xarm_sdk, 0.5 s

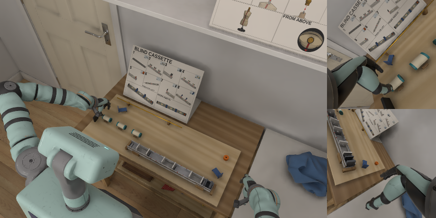R 441 -427 142, 0 -1 -100, 91 42 0, 74, tips 13 -4 104, 17 81 107, 3 83 105. L 520 328 84, 0 0 -100, -100 0 0, 25, tips 13 -13 104, 13 -65 105, 5 -37 62. Base. Camera -39 -340 1128, 54 31 -78, 50 -87 0
right.set_servo_cartesian([441.3, -426.8, 142.2, -179.7, 0.3, 114.8])
right.set_gripper_position(777)
right.move_thumb(12.7, -4.4, 104.4)
right.move_index(17.4, 80.8, 106.7)
right.move_middle(3.4, 82.8, 105.1)
left.set_servo_cartesian([519.7, 328.5, 84.0, -180.0, 0.0, -90.2])
left.set_gripper_position(267)
left.move_thumb(12.9, -13.0, 104.5)
left.move_index(12.6, -65.3, 105.0)
left.move_middle(4.9, -36.6, 62.3)
base.move(0.0, 0.0, 0.0)

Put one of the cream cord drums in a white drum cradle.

right.set_servo_cartesian([441.4, -426.8, 142.1, -179.7, 0.2, 114.8])
right.set_gripper_position(779)
right.move_thumb(12.6, -4.8, 104.4)
right.move_index(17.6, 84.3, 104.8)
right.move_middle(3.4, 83.0, 105.1)
left.set_servo_cartesian([518.2, 326.1, 48.7, -180.0, 0.0, -90.2])
left.set_gripper_position(263)
left.move_thumb(13.0, -13.7, 104.3)
left.move_index(12.5, -65.3, 105.0)
left.move_middle(4.8, -36.6, 62.2)
base.move(0.0, -0.1, 0.0)
